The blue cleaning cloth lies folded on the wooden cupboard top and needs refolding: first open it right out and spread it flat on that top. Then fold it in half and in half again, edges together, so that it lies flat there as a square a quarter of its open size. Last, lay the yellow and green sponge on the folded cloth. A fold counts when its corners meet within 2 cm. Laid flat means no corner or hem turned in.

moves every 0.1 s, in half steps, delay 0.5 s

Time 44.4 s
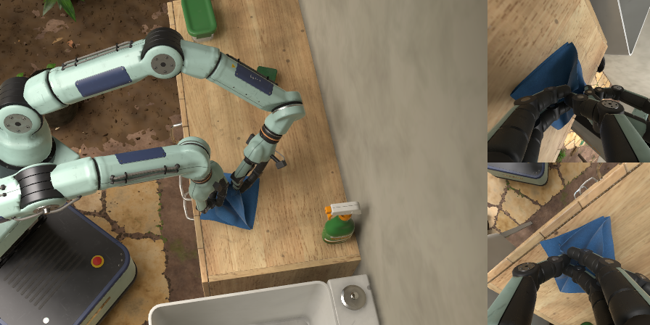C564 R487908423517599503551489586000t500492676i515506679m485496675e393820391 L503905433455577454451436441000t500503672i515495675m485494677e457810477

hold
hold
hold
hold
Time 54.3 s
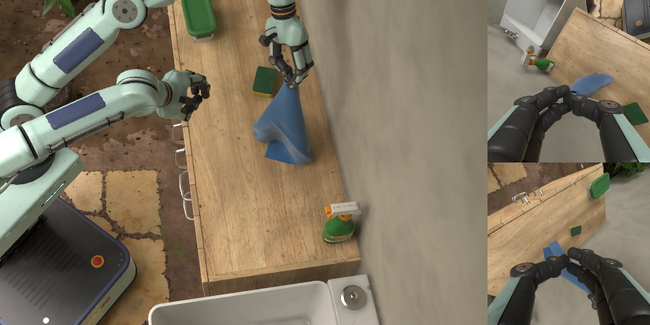C564 R477831460539578548528440575000t500492674i515505677m485505677e374778380 L536831475517589459427539556000t500501672i515493677m485498675e437784492

Rt500498501i500501501m500501501
Rt500495502i500504502m500504502 Le503512516
Ri500503501m500503501
Le503512516
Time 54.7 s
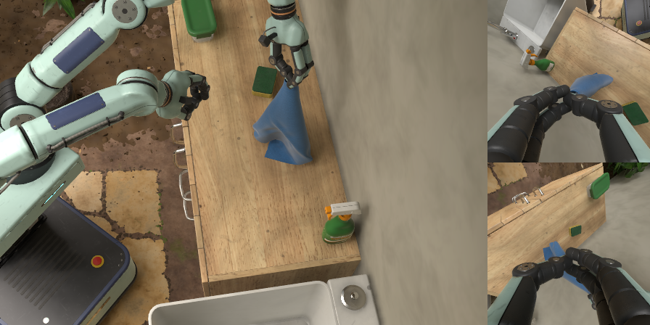C564 R477831460539578548528440575000t500495673i515504676m485504676e374778380 L536831475517589459427539556000t500501672i515493677m485498675e437784492

Rt500503499i500498499m500498499
Rt500514494i500488495m500488495 Le503512516
Rt500524487i500481490m500480490
Ri500482491 Le505516516
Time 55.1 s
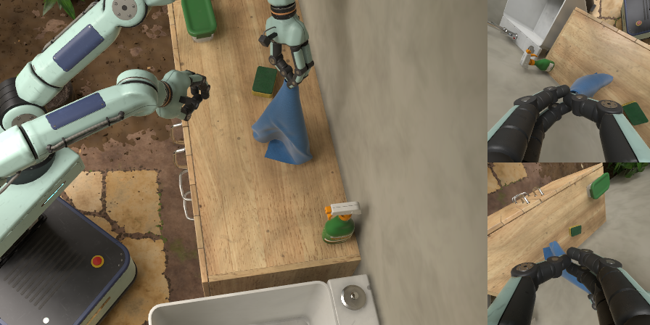C564 R477831460539578548528440575000t500491674i515507678m485507678e374778380 L536831475517589459427539556000t500501672i515493677m485498675e438786495

Rt500515492i500488494m500488494
Rt500508495i500493496m500493496 Le505514512
Rt500503499i500497499m500497499 Le505516512
Rt500497501i500502501m500502501
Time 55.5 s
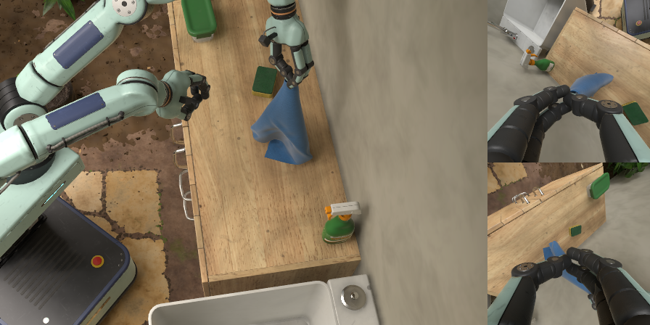C564 R477831460539578548528440575000t500495673i515504676m485504677e374778380 L536831475517589459427539556000t500501672i515493677m485498675e438788498

Rt500495501i500503501m500503501 Le505514510
Rt500496501 Le507518513
Le507518511
Rt500503499i500498499m500498499 Le508518509
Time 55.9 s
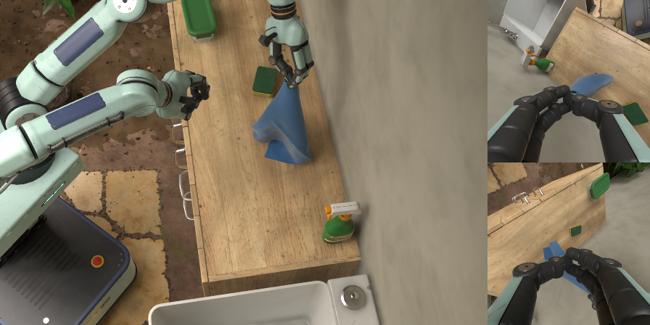C564 R477831460539578548528440575000t500495673i515504676m485504677e374778380 L536831475517589459427539556000t500501672i515493677m485498675e439791501

Rt500515494i500489495m500489495
Rt500524487i500481490m500481490 Le508516507
Ri500482491m500482491
Rt500514492i500487494m500487494 Le508518507
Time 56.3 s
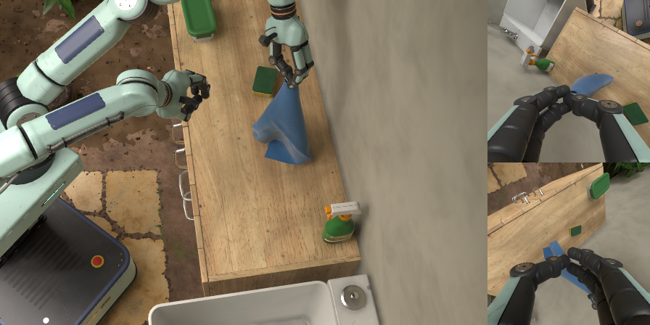C564 R477831460539578548528440575000t500490674i515507677m485507678e374778380 L536831475517589459427539556000t500501672i515493677m485498675e439795503

Rt500508496i500492497m500492497
Rt500503498i500497499m500497499 Le507514504
Rt500497501i500501501m500501501e507506483
Rt500495501i500503501m500503501e514512477
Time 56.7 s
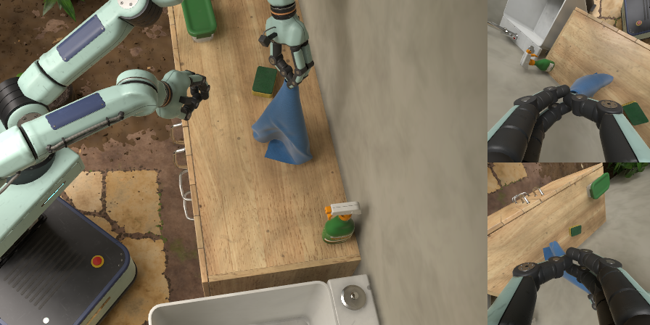C564 R477831460539578548528440575000t500496673i515504676m485504676e374778380 L536831475517589459427539556000t500501672i515493677m485498675e440798504

Re514514477
Rt500498501
Rt500504499i500497499m500497499e512512483
Rt500516493i500488494m500488494e515518478
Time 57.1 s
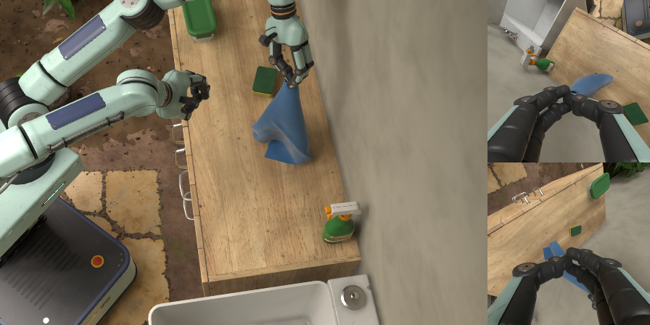C564 R477831460539578548528440575000t500494674i515505677m485505677e374778379 L536831475517589458427540556000t500501672i515493677m485498675e441800505

Rt500524487i500480490m500480490
Rt500521488i500483491m500483491e511516485
R497502501499500497500t500516491i500487493m500486493e512514481 L498498499
R498520499493498489500t500504496i500498497m500498497 L497490491
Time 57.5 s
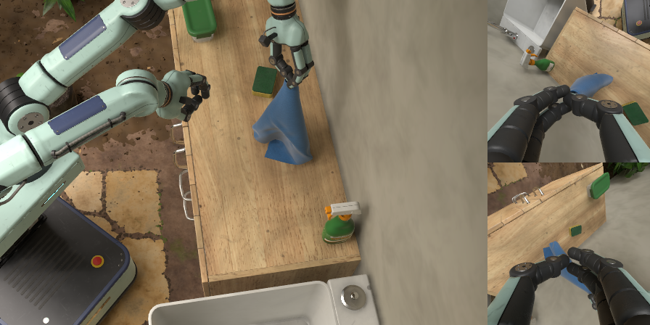C564 R477831460539578548528440575000t500491674i515507677m485507678e377781375 L536831475517589459427540556000t500501672i515493677m485498675e441800505

R492538504485496481500t500482502i500519502m500519502 L496480480503500499500
R490550505480496477500t500471503i500528502m500528502 L495474475503500497500
R490550505479496474500t500468504i500530503m500529503 L493474475502500494500
R494552505477496474500m500519501 L495474475502498494500
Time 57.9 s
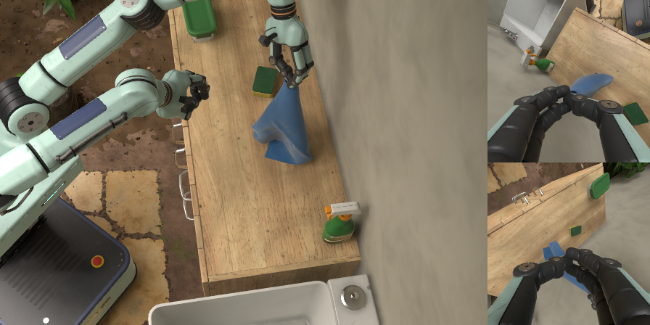C564 R477831460539578548528440575000t500496673i515504676m485504676e380784372 L536831475517589459427539556000t500501672i515493677m485498675e441800505

R496552505477498474500m500509500 L495474475501498496500
R496552505479498474500t500498500i500503500 L494472473501500496500
R499552504479496473500 L494474473502500494500
R503550505477496472500t500501500i500499500m500499500e474488563 L496474474504498495500
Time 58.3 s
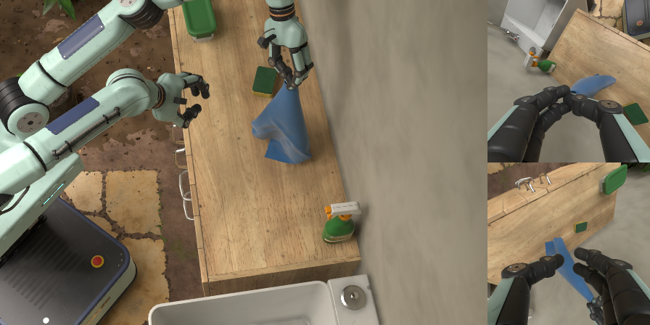C564 R476840461550577539516447583036t500470676i515529678m485528678e377780372 L535826470519590460428540556000t500501672i515493677m485498675e440798505

R504550508477496474500m500499500e478498569 L495474475
R508552509477498474500e480506577 L496474474501500496500
R510552507477498474500t500501501e477512587 L495474475502500494500
R512550510477498472500e479520588 L493472475502498494500
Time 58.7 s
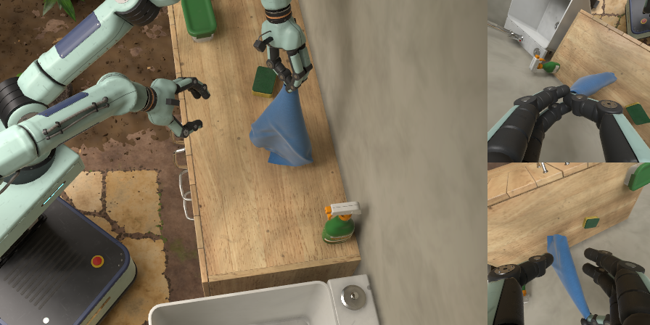C564 R476851461564571529505458591053t500461676i515537678m485537678e372775381 L534821465522590461429542556000t500501672i515493677m485498675e438794504

R513550511477496472500t500501500e487532580 L493472475501498496500
R516550509477496472500e496542572 L496474474503500497500e502494488
R518550510479498473500e497548570 L497476476503500497500
R516548509479498473500e500552565 L495476475501498496500
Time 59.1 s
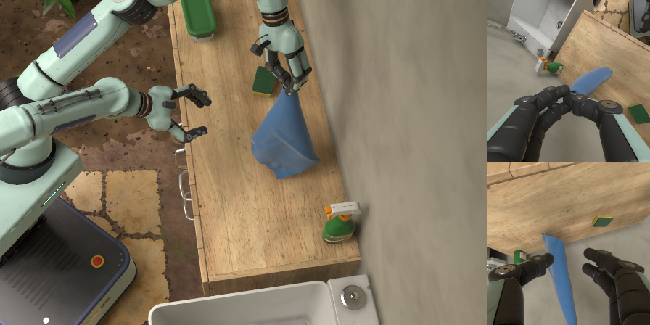C564 R478862463575563520496474596051t500462676i515536678m485536678e367776396 L534816459525590463429543556000t500501672i515493677m485498675e438791502

R514544509481498475500e502552555 L495476477501498496500
R509526505488498484500 L497484484501500496500
hold
hold
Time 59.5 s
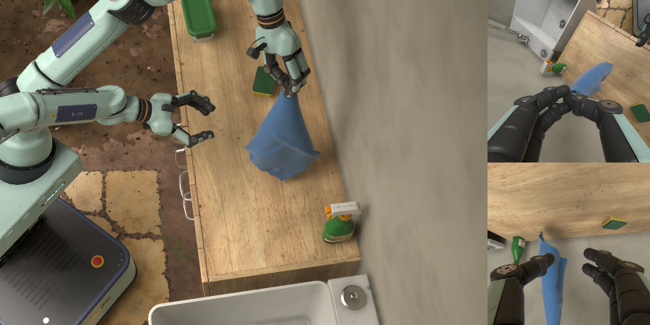C564 R481873464586550514489491599050t500463676i515536678m485536678e366784412 L533810454528590465430544557000t500501672i515493677m485498675e438789500

R500500500
hold
R500500500
hold
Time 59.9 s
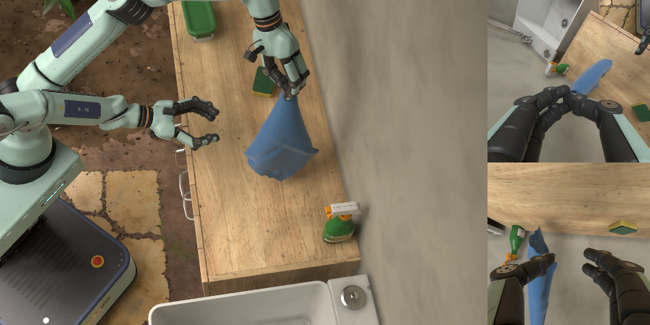C564 R483878466591541511487502599050t500463676i515536678m485536678e366791419 L532807451530589466431545556000t500501672i515493677m485498675e437787499

hold
hold
hold
hold
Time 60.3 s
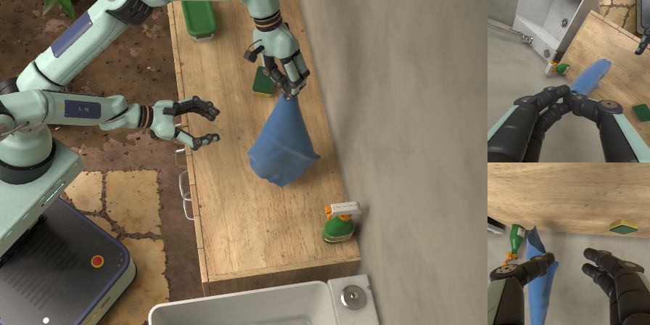C564 R484878466591541511487502599050t500463676i515536678m485536678e367791419 L532807451530589466431545556000t500501672i515493677m485498675e437788499

hold
hold
hold
hold
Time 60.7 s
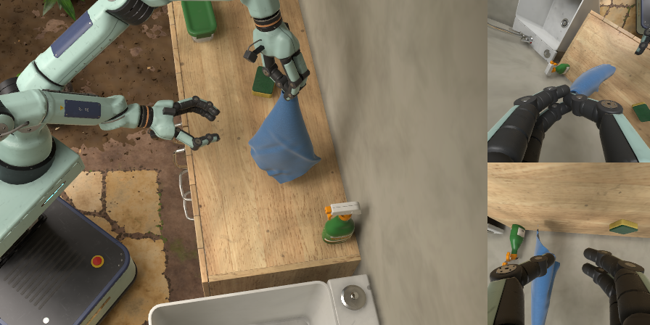C564 R483878466591541511487502599050t500463676i515536678m485536678e366791419 L532807451530589466431545556000t500501672i515493677m485498675e437788499

hold
hold
hold
hold
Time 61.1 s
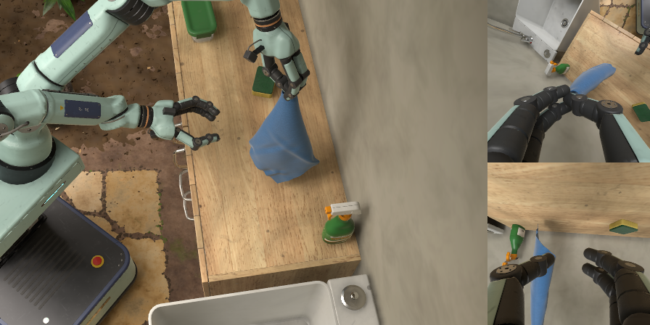C564 R483878466591541511487502599050t500463676i515536678m485536678e366791419 L532807451530589466431545556000t500501672i515493677m485498675e437788499

hold
hold
hold
hold
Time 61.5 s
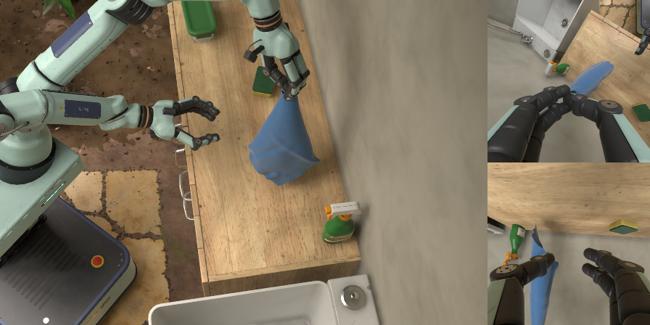C564 R483878466591541511487502599050t500463676i515536678m485536678e366791419 L532807451530589466431545556000t500501672i515493677m485498675e437788499

hold
hold
hold
hold
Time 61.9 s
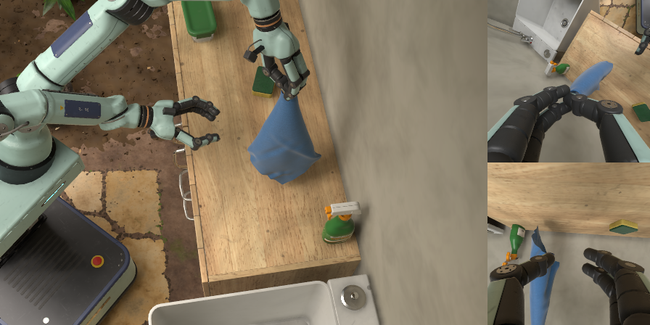C564 R483878466591541511487502599050t500463676i515536678m485536678e366791419 L532807451530589466431545556000t500501672i515493677m485498675e437788499

hold
hold
hold
hold
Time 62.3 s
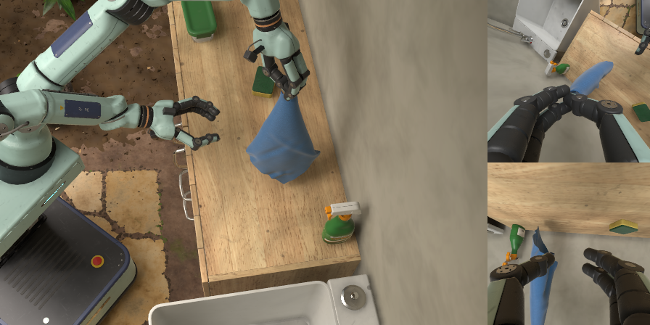C564 R483878466591541511487502599050t500463676i515536678m485536678e366791419 L532807451530589466431545556000t500501672i515493677m485498675e437788499

hold
hold
hold
hold
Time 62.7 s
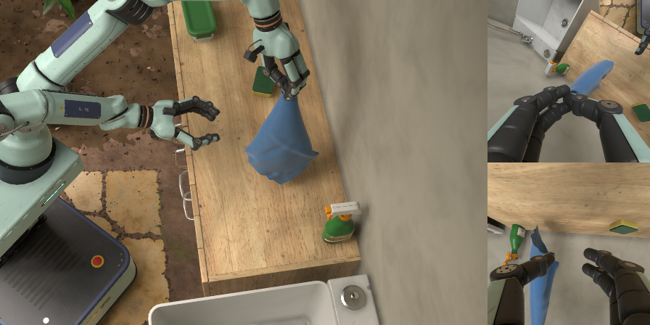C564 R483878466591541511487502599050t500463676i515536678m485536678e366791419 L532807451530589466431545556000t500501672i515493677m485498675e437788499

hold
hold
hold
hold
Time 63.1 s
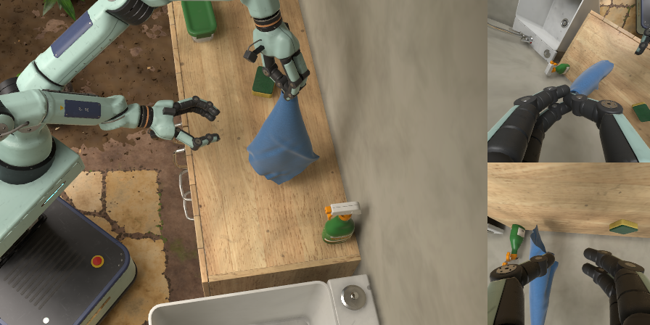C564 R483878466591541511487502599050t500463676i515536678m485536678e366791419 L532807451530589466431545556000t500501672i515493677m485498675e437788499

hold
hold
hold
hold
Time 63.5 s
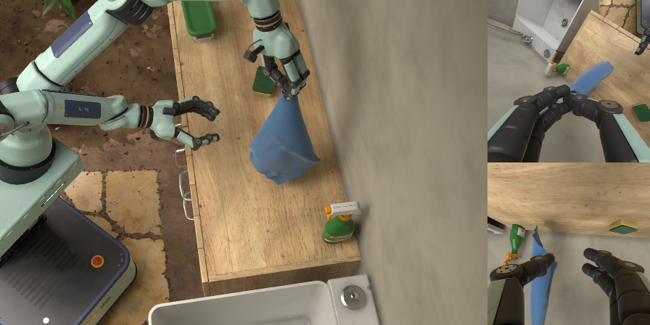C564 R483878466591541511487502599050t500463676i515536678m485536678e366791419 L532807451530589466431545556000t500501672i515493677m485498675e437788499

hold
hold
hold
hold
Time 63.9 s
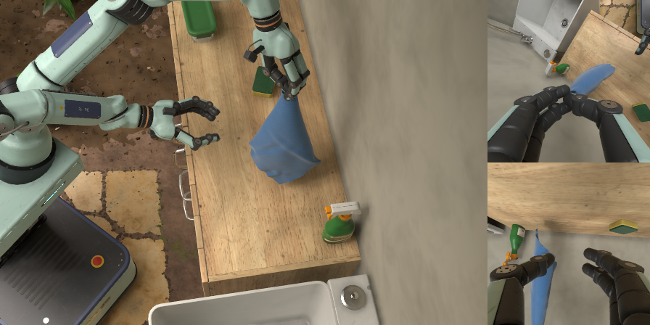C564 R483878466591541511487502599050t500463676i515536678m485536678e366791419 L532807451530589466431545556000t500501672i515493677m485498675e437788499

hold
hold
hold
hold
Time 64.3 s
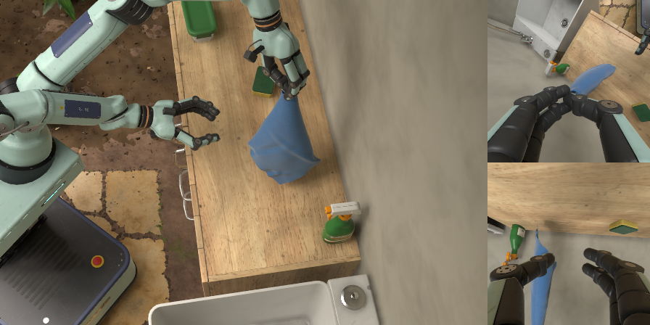C564 R483878466591541511487502599050t500463676i515536678m485536678e366791419 L532807451530589466431545556000t500501672i515493677m485498675e437788499

hold
hold
hold
hold
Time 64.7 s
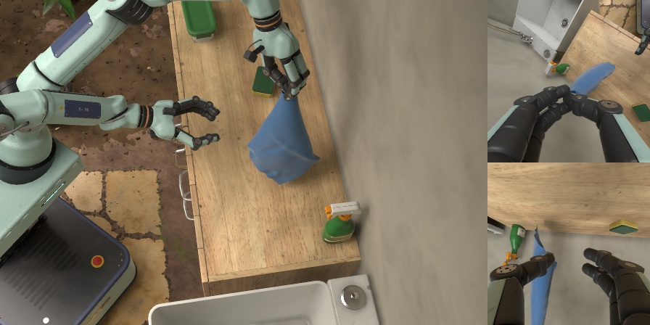C564 R483878466591541511487502599050t500463676i515536678m485536678e366791419 L532807451530589466431545556000t500501672i515493677m485498675e437788499

hold
hold
hold
hold
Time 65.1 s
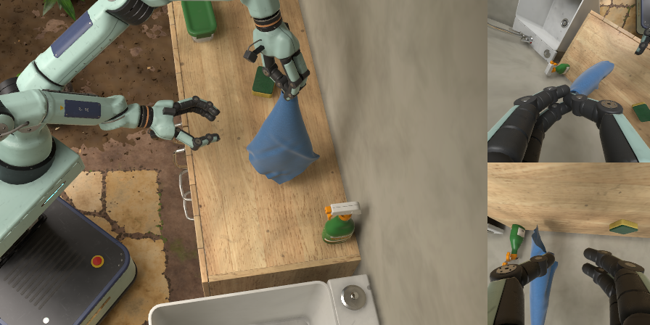C564 R483878466591541511487502599050t500463676i515536678m485536678e366791419 L532807451530589466431545556000t500501672i515493677m485498675e437788499

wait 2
R501500498 L499498497499498502500
R502498494 L497498495499496502500
R502498492 L494500492499494502500
R503496490501500498500 L493500489497492503500
R506496487 L492500487496488505500
R508494482501500498500 L489498482494484505500
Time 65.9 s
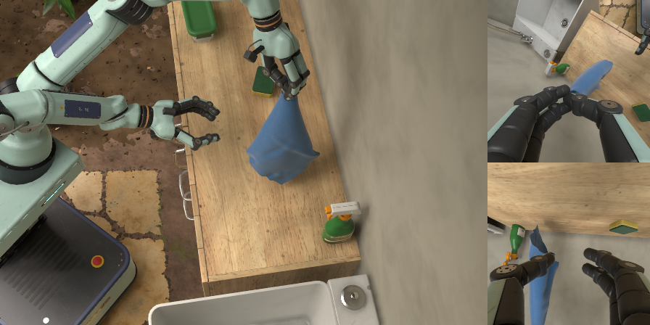C564 R483878466591541511487502599050t500463676i515536678m485536678e367791419 L532807451530589466431545556000t500501672i515493677m485498675e437787499

R510494476501500496500 L486498477494482506500
R511492472 L483498474493478508500
R514490469499500496500 L482500471493474510500
R517490467 L481500469491472510500e498502506
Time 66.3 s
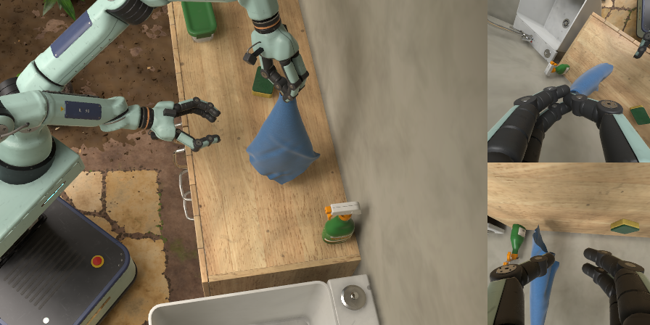C564 R484878464591540511487501599050t500463676i515536678m485536678e367791418 L531807449529589466427544552000t500501672i515493677m485498675e437787499

R515490467501500496500 L479498466490472512500e499504504
R515490467501500496500 L481498467490472512500e499502502
R514492469501500496500 L481498467491474510500
R513492471499502496500 L482500471491476510500
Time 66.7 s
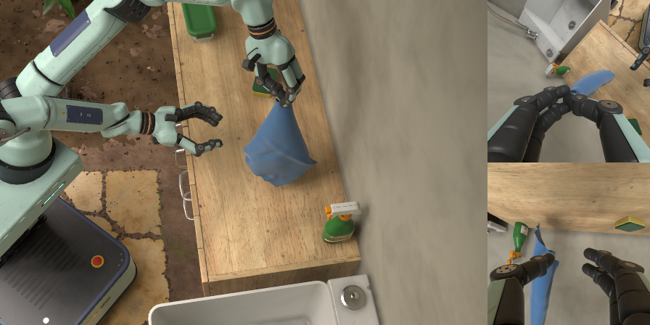C564 R487876459592538511488501599050t500463676i515536678m485536678e369789414 L528807444530589466418542538000t500501672i515493677m485498675e435786500

R512492474 L484500476491480508500
R510494480501500498500 L488500479494484506500
R507496483501500498500 L490498484496488505500
R504496489501500498500 L492498487497490503500
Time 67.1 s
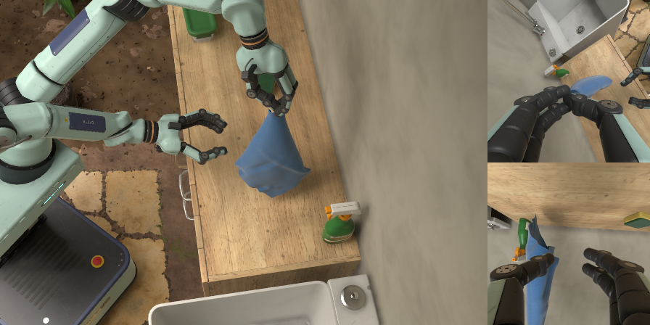C564 R490874452593536511488501599050t500463676i515536678m485536678e371788409 L524807437530589466409537517000t500501672i515494676m485498675e435786500

R502496492 L494500492497494503500
R502498494 L497500495497496501500
L499500497499498502500
hold
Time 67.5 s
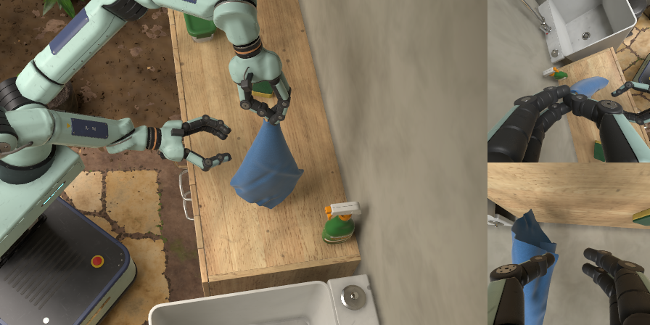C564 R492873447593534511488501599050t500463676i515536678m485536678e372788407 L521807433530589466405533502000t500501672i515494676m485498675e435786500

hold
hold
hold
hold
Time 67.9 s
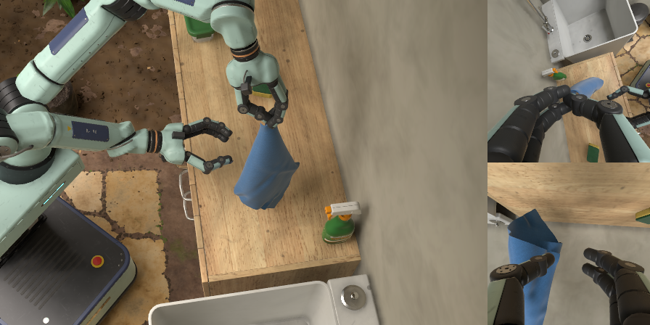C564 R493873445594533511488501599050t500463676i515536678m485536678e373788406 L520807431530589466405531498000t500501672i515494676m485498675e435786500

hold
hold
hold
hold
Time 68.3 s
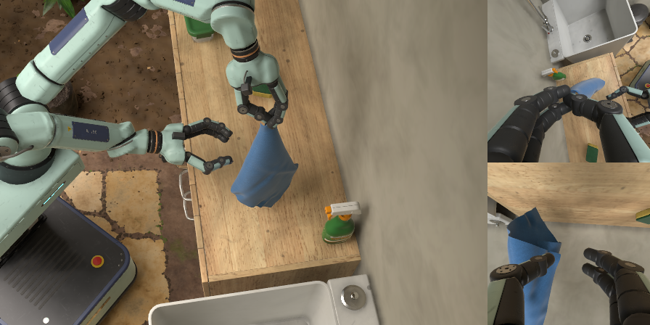C564 R493873446594533511488501599050t500463676i515536678m485536678e373788406 L520807431529589466405531498000t500501672i515494676m485498675e435786500

hold
hold
hold
hold
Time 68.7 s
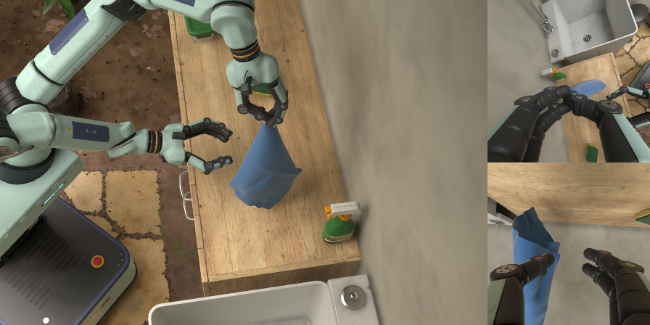C564 R493873446594533511488501599050t500463676i515536678m485536678e373788406 L520807431530589466405531498000t500501672i515494676m485498675e435786500

hold
hold
hold
hold
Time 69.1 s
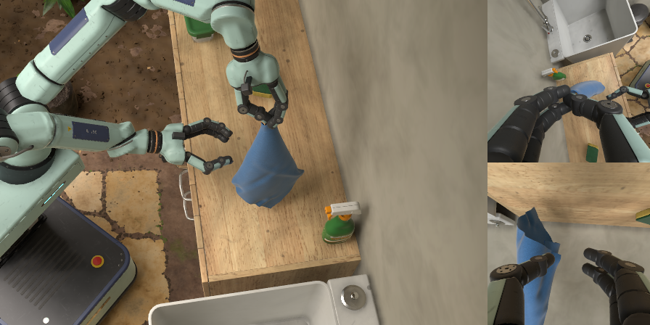C564 R493873446594533511488501599050t500463676i515536678m485536678e373788406 L520807431530589466405531498000t500501672i515494676m485498675e435786500

hold
hold
hold
hold
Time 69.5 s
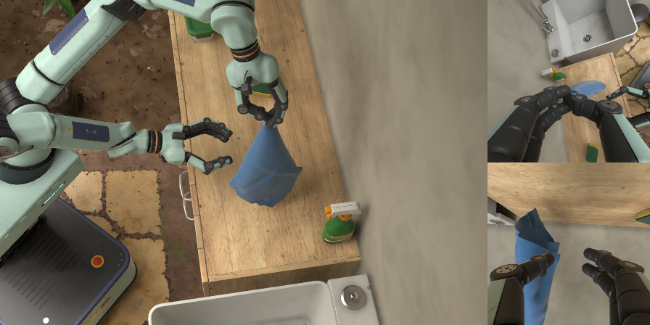C564 R493873446594533511488501599050t500463676i515536678m485536678e373788406 L520807431530589466405531498000t500501672i515494676m485498675e435786500

hold
hold
hold
hold
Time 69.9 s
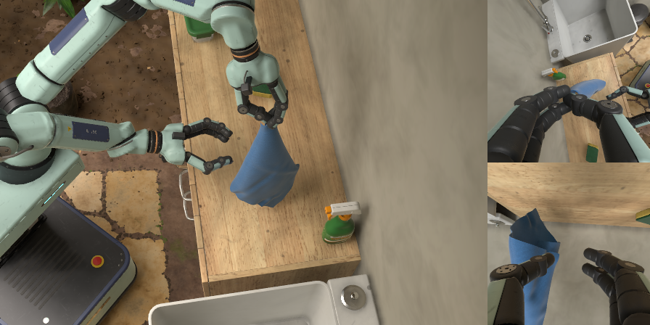C564 R493873446594533511488501599050t500463676i515536678m485536678e373788406 L520807431530589466405531498000t500501672i515494676m485498675e435786500

hold
hold
hold
hold
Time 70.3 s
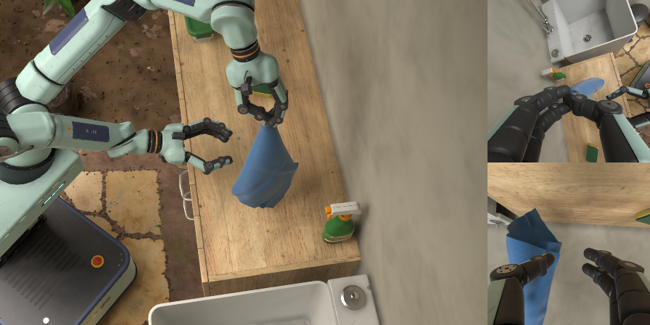C564 R493873446594533511488501599050t500463676i515536678m485536678e373788406 L520807431530589466405531498000t500501672i515494676m485498675e435786500

hold
hold
hold
hold
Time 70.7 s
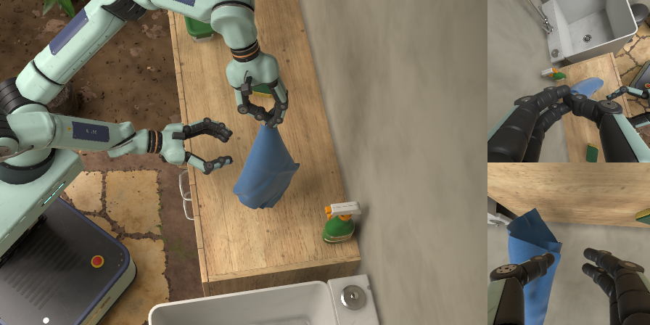C564 R493873446594533511488501599050t500463676i515536678m485536678e373788406 L520807431530589466405531498000t500501672i515494676m485498675e435786500

hold
hold
hold
hold
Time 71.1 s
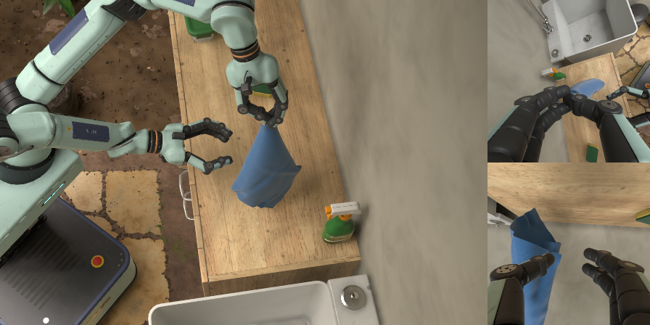C564 R493873446594533511488501599050t500463676i515536678m485536678e373788406 L520807431530589466405531498000t500501672i515494676m485498675e435786500

hold
hold
hold
hold
